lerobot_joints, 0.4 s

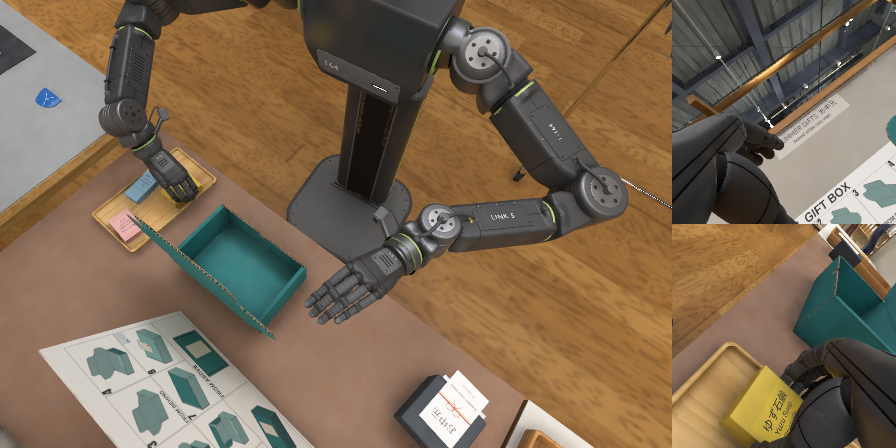R joints 48 68 -65 99 106 -57 -63, 452 -273 25, 0 0 -100, 19 98 0, 50, tips 14 8 104, 18 70 105, 3 70 105, -11 70 102, -23 66 92. L joints 57 68 -60 122 -16 -28 92, 584 191 309, 80 -33 -50, -46 19 -87, 81, tips 13 10 103, 18 -89 104, 3 -90 105, -10 -90 102, -24 -88 86. Torso joints 695. Base. Camera 709 240 861, -39 -16 -91, -50 87 6
{"right_j1.pos": 48.4, "right_j2.pos": 67.8, "right_j3.pos": -65.4, "right_j4.pos": 98.8, "right_j5.pos": 105.9, "right_j6.pos": -56.8, "right_j7.pos": -62.6, "right_grip.pos": 62, "right_thumb_x.pos": 13.6, "right_thumb_y.pos": 7.7, "right_thumb_z.pos": 104.5, "right_index_x.pos": 17.7, "right_index_y.pos": 70.4, "right_index_z.pos": 105.0, "right_middle_x.pos": 3.2, "right_middle_y.pos": 70.1, "right_middle_z.pos": 105.1, "right_ring_x.pos": -10.6, "right_ring_y.pos": 70.0, "right_ring_z.pos": 102.3, "right_little_x.pos": -23.4, "right_little_y.pos": 66.0, "right_little_z.pos": 91.8, "left_j1.pos": 56.8, "left_j2.pos": 68.0, "left_j3.pos": -59.9, "left_j4.pos": 122.2, "left_j5.pos": -16.2, "left_j6.pos": -27.8, "left_j7.pos": 92.4, "left_grip.pos": 100, "left_thumb_x.pos": 12.7, "left_thumb_y.pos": 10.4, "left_thumb_z.pos": 103.3, "left_index_x.pos": 17.7, "left_index_y.pos": -89.1, "left_index_z.pos": 104.2, "left_middle_x.pos": 3.4, "left_middle_y.pos": -89.6, "left_middle_z.pos": 105.2, "left_ring_x.pos": -10.5, "left_ring_y.pos": -90.1, "left_ring_z.pos": 102.1, "left_little_x.pos": -23.6, "left_little_y.pos": -88.0, "left_little_z.pos": 85.7, "t1.pos": 695.2, "forward.pos": 0.0, "left.pos": 0.0, "turn_left.pos": 0.0}

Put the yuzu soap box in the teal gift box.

{"right_j1.pos": 54.4, "right_j2.pos": 66.9, "right_j3.pos": -63.3, "right_j4.pos": 103.0, "right_j5.pos": 104.6, "right_j6.pos": -62.2, "right_j7.pos": -54.1, "right_grip.pos": 44, "right_thumb_x.pos": 13.5, "right_thumb_y.pos": 27.2, "right_thumb_z.pos": 101.9, "right_index_x.pos": 17.6, "right_index_y.pos": 59.8, "right_index_z.pos": 104.0, "right_middle_x.pos": 3.4, "right_middle_y.pos": 62.6, "right_middle_z.pos": 104.1, "right_ring_x.pos": -10.5, "right_ring_y.pos": 67.3, "right_ring_z.pos": 102.3, "right_little_x.pos": -23.4, "right_little_y.pos": 65.8, "right_little_z.pos": 91.8, "left_j1.pos": 56.8, "left_j2.pos": 68.0, "left_j3.pos": -59.9, "left_j4.pos": 122.1, "left_j5.pos": -16.2, "left_j6.pos": -27.7, "left_j7.pos": 92.4, "left_grip.pos": 100, "left_thumb_x.pos": 12.6, "left_thumb_y.pos": 10.3, "left_thumb_z.pos": 103.3, "left_index_x.pos": 17.7, "left_index_y.pos": -89.0, "left_index_z.pos": 104.3, "left_middle_x.pos": 3.3, "left_middle_y.pos": -89.5, "left_middle_z.pos": 105.2, "left_ring_x.pos": -10.6, "left_ring_y.pos": -90.1, "left_ring_z.pos": 102.1, "left_little_x.pos": -23.7, "left_little_y.pos": -87.9, "left_little_z.pos": 85.7, "t1.pos": 695.1, "forward.pos": 0.0, "left.pos": 0.1, "turn_left.pos": 0.0}
